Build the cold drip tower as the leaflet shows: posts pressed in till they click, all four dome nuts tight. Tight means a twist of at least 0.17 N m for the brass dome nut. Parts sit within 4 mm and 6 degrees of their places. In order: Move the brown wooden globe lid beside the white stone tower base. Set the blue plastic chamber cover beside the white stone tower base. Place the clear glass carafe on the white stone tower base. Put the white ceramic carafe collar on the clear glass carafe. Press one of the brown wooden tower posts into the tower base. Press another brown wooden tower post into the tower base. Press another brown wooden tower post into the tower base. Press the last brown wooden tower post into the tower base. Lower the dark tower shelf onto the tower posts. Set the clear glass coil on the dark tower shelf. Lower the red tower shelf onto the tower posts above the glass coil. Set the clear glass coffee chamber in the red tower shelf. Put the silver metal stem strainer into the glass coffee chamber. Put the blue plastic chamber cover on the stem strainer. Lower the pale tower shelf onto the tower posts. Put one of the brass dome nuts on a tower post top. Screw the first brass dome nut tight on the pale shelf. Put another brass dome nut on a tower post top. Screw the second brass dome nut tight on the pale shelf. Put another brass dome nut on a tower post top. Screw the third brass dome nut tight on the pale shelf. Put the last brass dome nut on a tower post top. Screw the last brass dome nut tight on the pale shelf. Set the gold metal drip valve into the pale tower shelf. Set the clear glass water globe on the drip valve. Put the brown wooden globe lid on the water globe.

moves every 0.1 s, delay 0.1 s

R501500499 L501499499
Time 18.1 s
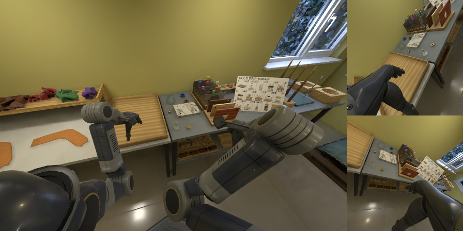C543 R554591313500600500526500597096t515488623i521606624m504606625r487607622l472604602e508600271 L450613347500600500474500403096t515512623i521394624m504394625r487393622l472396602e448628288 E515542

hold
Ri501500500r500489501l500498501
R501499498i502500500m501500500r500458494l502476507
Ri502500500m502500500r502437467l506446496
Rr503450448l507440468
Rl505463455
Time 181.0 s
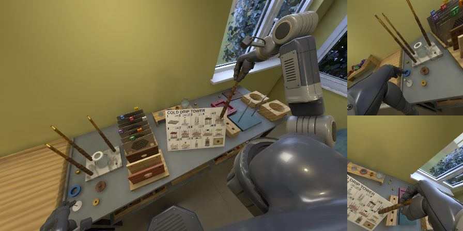C546 R569565374500600500488500599003t515535624i523551625m506555625r490542556l478542551e605567304 L405652257491599510567513427096t515512623i521394624m504394625r487393622l472396602e499615221 E474546

R439498479500491501500e494489511
R439499479500491501500e489491517
R438499481500491501500e488481516
R438499481499491501500t499509497i500498499m500494497r500501499e486479518
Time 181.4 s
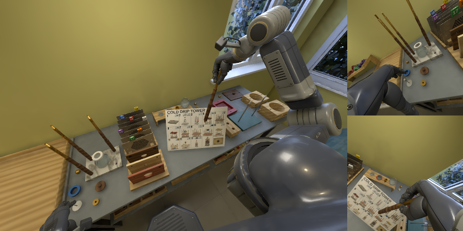C546 R542565366500600500474500597003t515535624i523551625m506555625r490542556l478542551e601560310 L405651257491599510567513427096t515512623i521394624m504394625r487393622l472396602e499615221 E474546

R439500479499490501500e478484524
R439499479500490500500
R439499480500491500500
R439499480500491501500e464486527
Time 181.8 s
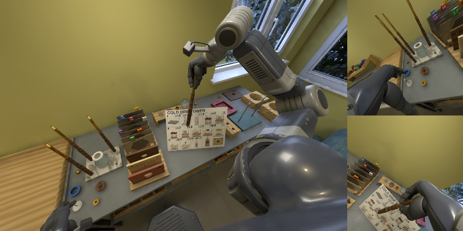C546 R515565357500600499460501592003t515535624i524551625m507555625r490543556l478542551e589554322 L405652257491599510567513427096t515512623i521394624m504394625r487393622l472396602e499615221 E474546

R439499480500491501500e460488526
R439498480501491500500e453491526
R439499480501491500500i500499500m499493496e452487521
R439499480500491501500e454484515
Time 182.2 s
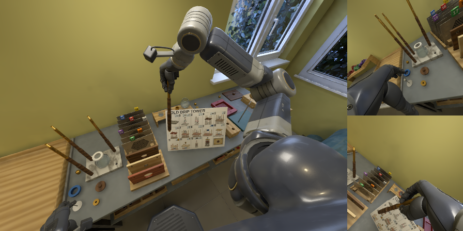C546 R488565349501600500448500585003t515536624i524551625m507555625r490543556l478542551e569548332 L405652257491599510567513427096t515512623i521394624m504394625r487393622l472396602e500615221 E474546

R439498480500491501500e452486512
R439499479500490501500e448490509
R440500480500491501500e445499507
R440503480500491501500e445503503
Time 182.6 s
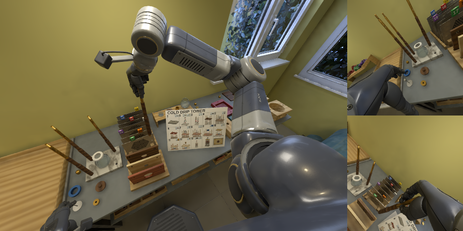C546 R461565340500600499436501577003t515536624i524551625m506555625r490543556l478542551e546543336 L405652257491599510567513427096t515512623i521394624m504394625r487393622l472396602e500615221 E474546

R441509481501491500500e448504499
R443517481501491501500e453506496
R446525482500491501500e457510494
R452534484500491501500
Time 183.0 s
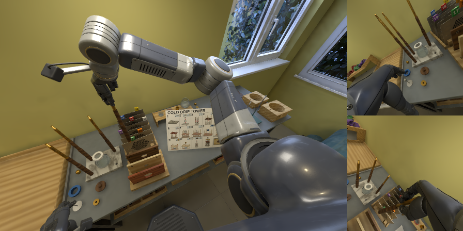C546 R435571332500600499426501567003t515536624i524551625m506555625r490543555l478542551e524546335 L405652257491599510567513427096t515512623i521394624m504394625r487393622l472396602e500615221 E474546

R458542486500491501500
R463548489500491501500
R467550490501491501500e480525494
R472549491501492501500
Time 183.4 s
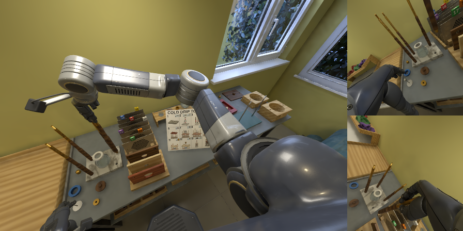C546 R416590326501600499417501556003t515536624i524551625m506555625r490543555l478542551e512556332 L405652257491599510567513427096t515512623i521394624m504394625r487393622l472396602e500615221 E474546

R479544493500494501500
R487537495500496501500
R495529498
R500519500
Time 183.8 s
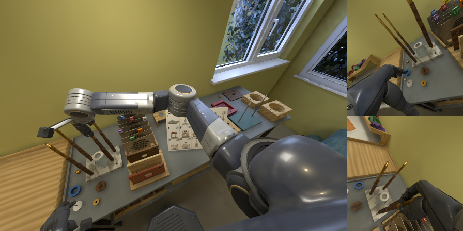C546 R408608323500600499413501549003t515536624i524551625m506555625r490543555l478542551e507566329 L405652257491599510567513427096t515512623i521394624m504394625r487393622l472396602e500615221 E474546

R502508500
Re501496501
hold
R501498500
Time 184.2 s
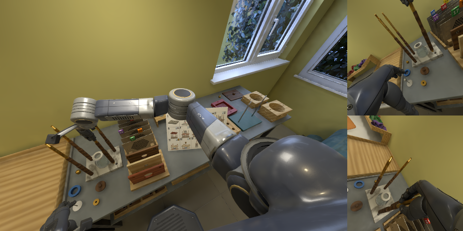C546 R407612323500600500413500549003t515536624i524551625m506555625r490543555l478542551e508566329 L405652257491599510567513427096t515512623i521394624m504394625r487393622l472396602e500615221 E474546

hold
hold
hold
R502499500
hold
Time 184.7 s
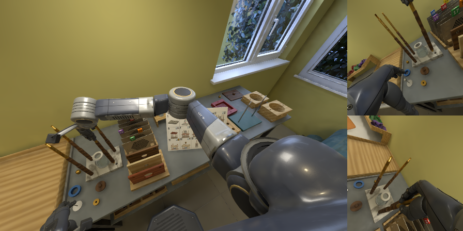C546 R408612324500600499413500549003t515536624i524551625m506555625r490543555l478542551e508566330 L405652257491599510567513427096t515512623i521394624m504394625r487393622l472396602e500615221 E474546

hold
hold
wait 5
R502504499500500498500
R502509499500500497500
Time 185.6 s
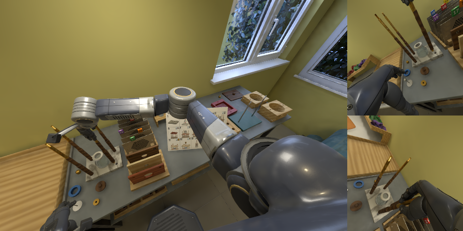C546 R408613324501600499413501549003t515536624i524551625m506555625r490543555l478542551e508566329 L405652257491599510567513427096t515512623i521394624m504394625r487393622l472396602e500615221 E474546

R501508499
R501505499
R501505499
R501506499
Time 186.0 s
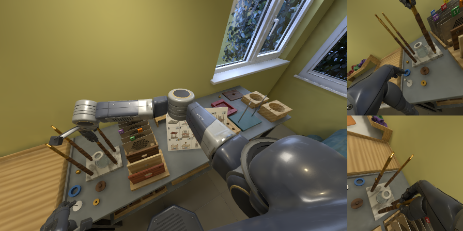C546 R408616324502600499413502549003t515536624i524551625m506555625r490543555l478542551e507567329 L405652257491599510567513427096t515512623i521394624m504394625r487393622l472396602e500615221 E474546

R501506499
R501504499
hold
R501500499
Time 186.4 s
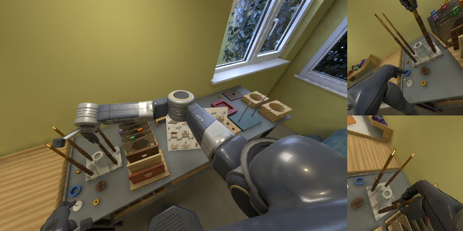C546 R408618324502600499413502549003t515536624i524551625m506555625r490543555l478542551e507569329 L405652257491599510567513427096t515512623i521394624m504394625r487393622l472396602e500615221 E474546

hold
hold
R501502499
R501505499
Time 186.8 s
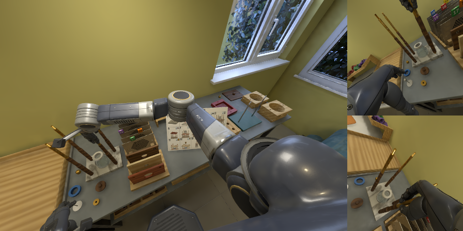C546 R408619324502600499413502549003t515536624i524551625m506555625r490543555l478542551e507569329 L405652257491599510567513427096t515512623i521394624m504394625r487393622l472396602e500615221 E474546

R501506499
R501505499
R501504499
R501504499
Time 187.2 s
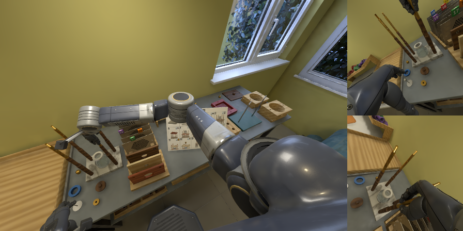C546 R408621324502600499413502549003t515536624i524551625m506555625r490543555l478542551e507570329 L405652257491599510567513427096t515512623i521394624m504394625r487393622l472396602e500615221 E474546

hold
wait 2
R501499499
hold
hold
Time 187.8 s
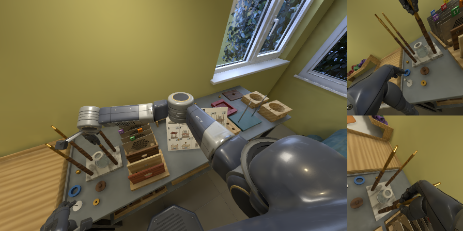C546 R408621324503600499413503549003t515536624i524552625m506556625r490543555l478542551e507570329 L405652257492599510567513427096t515512623i521394624m504394625r487393622l472396602e500615221 E474546

hold
R501500499t499505499m500495498
R501502499t500501500i500499500m500499500
R502503499t500499500i500501500m500501500
Rt500498500i500503500m500503500
Rt500496500i500504500m500504500
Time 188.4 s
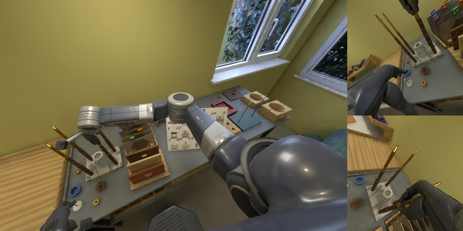C546 R408622324502600499413502549006t515534624i524553625m506557625r490543555l478542551e507571329 L405652257491599510567513427096t515512623i521394624m504394625r487393622l472396602e500615221 E474546

Rt500494500i500509500m500507500r500499501l500499501
Rt500492500i500514500m500509500r500499502
Rt500495500r500498506l501498505
Rr500499504l501499504
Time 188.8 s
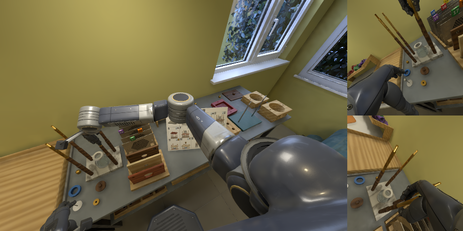C546 R408622324502600499413502549025t515527624i524566625m506566625r490542558l478540553e507571329 L405652257491599510567513427096t515512623i521394624m504394625r487393622l472396602e500615221 E474546

Rr500497504l501498504
Rr500499505l500500504
R501501499i499500500
R501495499r500501503l500500502
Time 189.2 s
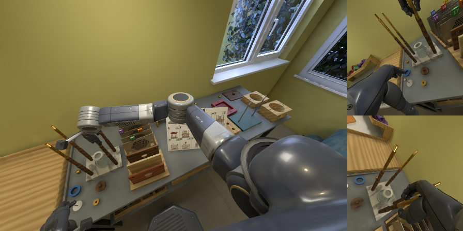C546 R408622324503600499413503549027t515526624i524568625m506567625r490540565l478539558e507571329 L405652257491599510567513427096t515512623i521394624m504394625r487393622l472396602e500615221 E474546

R502480499l501500501
R502463499
R502448499e497474501
R509445502500501500500e503471504
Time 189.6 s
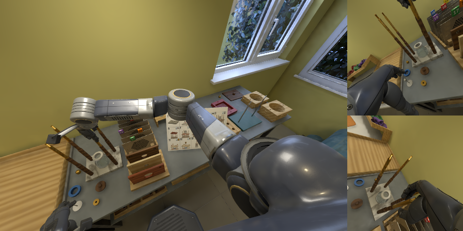C546 R408607324502600499413502549027t515526624i523568625m506567625r490540566l479539559e507564329 L405652257491599510567513427096t515512623i521394624m504394625r487393622l472396602e500615221 E474546

R526454508500503500500e520477510
R543470514500504500500e534486515
R555486519500505500500e546495517
R561496522500506500500e556502516
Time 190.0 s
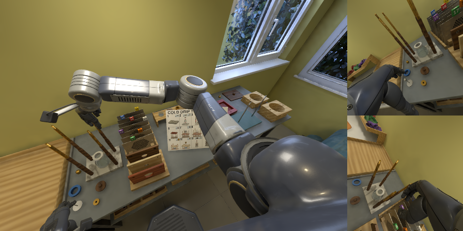C546 R425592330502600500416502554027t515526624i523568625m506567625r490540566l479539559e521557335 L405651257492599510567513427096t515512623i521394624m504394625r487393622l472396602e500615221 E474546

R563500521500507500500e559506512
R563501520500507500500e558507506
R562500520500507499500e559505501
R562501521499507499500e559507496
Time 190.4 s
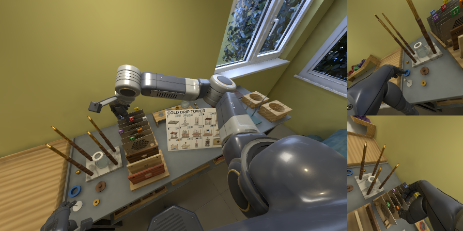C546 R452593339501600500422501563027t515526624i523568625m506567625r490540566l479539559e547559338 L405652257492599510567513427096t515512623i521394624m504394625r487393622l472396602e500615221 E474546

R562500521499506500500e560510490
R562500521500506500500e557511485
R561500520500507499500e555510480 Le500499500
R561501520500507499500e553509475
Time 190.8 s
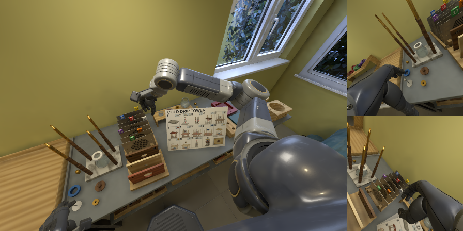C546 R479592349501600500429501571027t515526624i523568625m506567625r490540566l479539559e573563332 L405651257491599510567513427096t515512623i521394624m504394625r487393622l472396602e499615221 E474546

R561504520500506500500e550513470
R559510519500506500500e545517467
R557517519500507500500
R552525518500507499500
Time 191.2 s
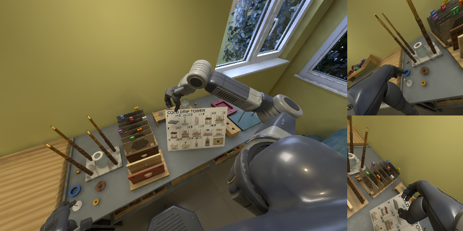C546 R506597359500600500437500577027t515526624i523568625m506567625r490540566l479539559e594571317 L405652257491599510567513427096t515512623i521394624m504394625r487393622l472396602e499615221 E474546

R543534515500506499500
R534538511500506500500e516524471
R525535507501505500500e510521476
R517526504501503499500e506515483
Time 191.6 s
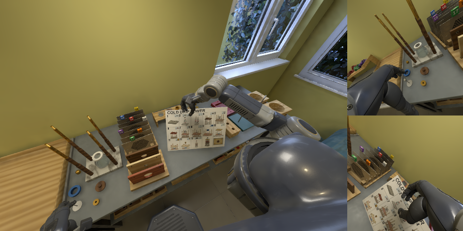C546 R522613364500600499444501583027t515526624i523568625m506567625r490540566l479539559e601583304 L405652257491599510567513427096t515512623i521394624m504394625r487393622l472396602e499615221 E474546

R507513501e502506493
hold
hold
hold
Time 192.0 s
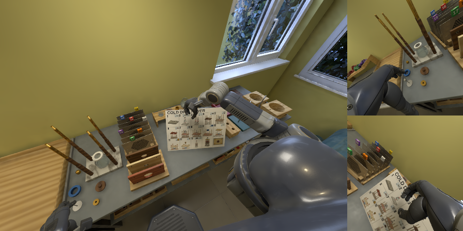C546 R524617365501600500444501583027t515526624i523568625m506567625r490540566l479539559e602584302 L405652257491599510567513427096t515512623i521394624m504394625r487393622l472396602e499615221 E474546

hold
hold
R499499498
hold
R499499498
R499499498
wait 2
Rt500497501i500504501m500502500r500500501
Rt500487502i500515503m500510502r499498510l500500502
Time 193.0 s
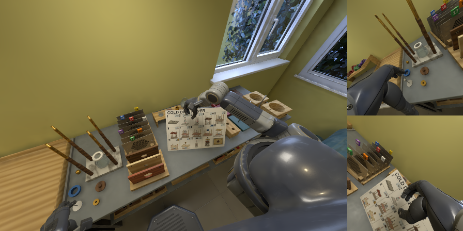C546 R524617365501600500444501583027t515526624i523568625m506568625r490540566l479539559e602584302 L405652257491599510567513427096t515512623i521394624m504394625r487393622l472396602e499615221 E474546

Rt500474502i499526502m499522503r498507535l501498520
Rt500469499i498527499m498530501r495538552l498517543
Rt500475497i498522496r497563542l493552543
Rm499517498r498550520l490562521
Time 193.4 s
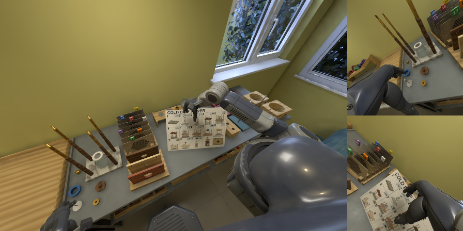C546 R524617365501600500444501583084t515497626i522598627m505594628r487560614l478545595e602584302 L405652257491599510567513427096t515512623i521394624m504394625r487393622l472396602e499615221 E474546

Rm500509498r502531501l495542501
Rr501513498l499520493
hold
Rl501504498 B500503500
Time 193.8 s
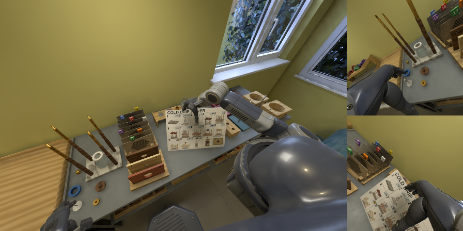C546 R524617365501600500444501583096t515488623i521605624m504606625r487605622l472601604e602584302 L405652257491599510567513427096t515512623i521394624m504394625r487393622l472396602e499615221 E474546

B499509500
B498517500
B496525500
B495533499
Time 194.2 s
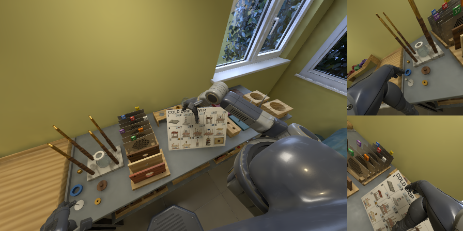C546 R523617364501600500444501583096t515488623i521605624m504606625r487607622l472604602e599584300 L404652256491599509567513427096t515512623i521394624m504394625r487393622l472396602e496615219 E474546

B495540499
B495545499
B494550500
B493556500
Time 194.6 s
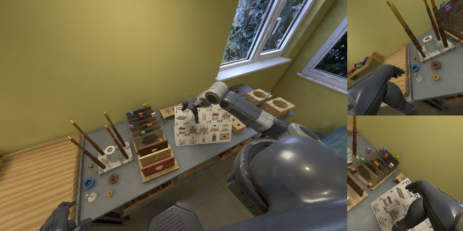C546 R523617365501600500444501583096t515488623i521605624m504607625r487607622l472604602e599584301 L404652257491599510567513427096t515512623i521394624m504394625r487393622l472396602e496615219 E474546

B492560499
B492563499
B491566499
B491569499
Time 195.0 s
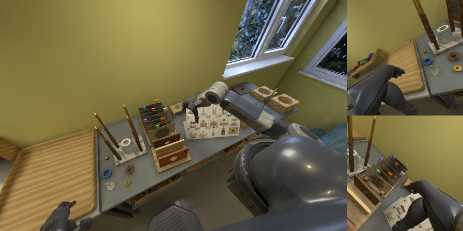C546 R523617365501600500444501583096t515488623i521605624m504607625r487607622l472604602e598584300 L404652257491599510567513427096t515512623i521394624m504394625r487393622l472396602e496615219 E474546

B491569499
B491569499
B491568499
B492566499
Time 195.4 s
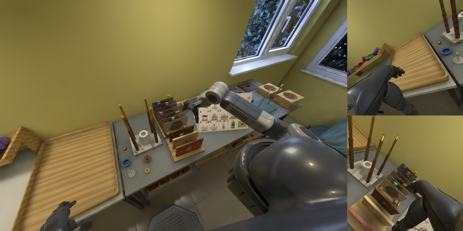C546 R524617365501600500444501583096t515488623i521605624m504607625r487607622l472604602e599584300 L405652257491599510567513427096t515512623i521394624m504394625r487393622l472396602e496615219 E474546

B492563499
B492560499
B493556499
B494551500
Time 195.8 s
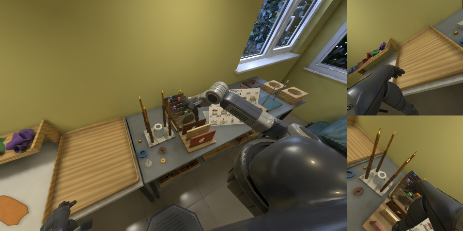C546 R524617365501600500444501583096t515488623i521605624m504607625r487607622l472604602e600584301 L405652257492599510567513427096t515512623i521394624m504394625r487393622l472396602e497615219 E474546

B494546500
B495539499
B496532499
B497525500
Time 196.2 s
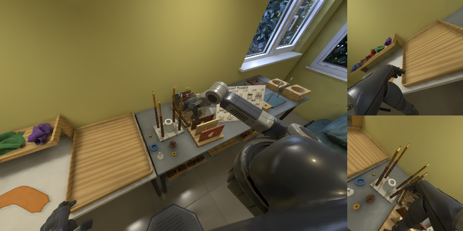C546 R524617365501600500444501583096t515488623i521605624m504607625r487607622l472604602e602584302 L405652257492599510567513427096t515512623i521394624m504394625r487393622l472396602e499615221 E474546

B498518500
B499510500
hold
hold
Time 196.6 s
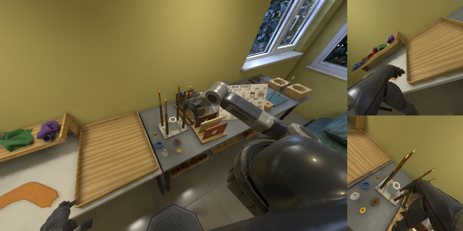C546 R524617365501600500444501583096t515488623i521605624m504607625r487607622l472604602e603584303 L405652257492599510567513427096t515512623i521394624m504394625r487393622l472396602e500615221 E474546

hold
hold
hold
R507499507500501500500t500511501i500494501m500494500r500494500l500496502
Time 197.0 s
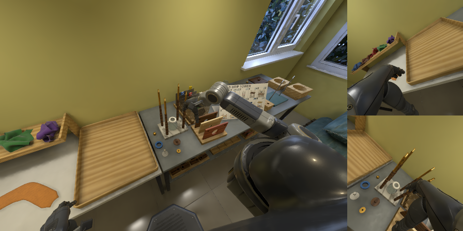C546 R524617365501600500444501583096t515488623i521605624m504607625r487607622l472604602e601584302 L405652257491599510567513427096t515512623i521394624m504394625r487393622l472396602e499615221 E474546

R519499519500503500500t500517501i500488501m500488500r500488500l500491505
R530501530500504500500t500516501i500489500m500488500r500488500
R535503535500504500500t500514500i500492499m500488500r500488500l500494503e502497499
R537509538501505501500t500514500i500491499m500488500r500488500l501491503e500499500
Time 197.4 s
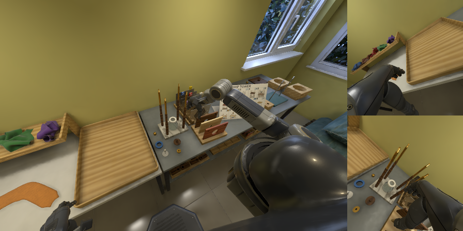C546 R534617375501600499448501585074t515505624i521592626m504594625r487594622l472596607e603584302 L405652257491599510567513427096t515512623i521394624m504394625r487393622l472396602e499615221 E474546

R537516538501506500500t500513500i500488500m500488500r500488500l501489502e497504502
R535524535501505500500t500512500i500488500m500488500r500488500l500489501e494508505
R533530533501505500500t500510500i500488500m500488500r500488500l500488500e492510506
R531534531501505500500t500507500i500488500m500488500r500488500l500488500e490511507
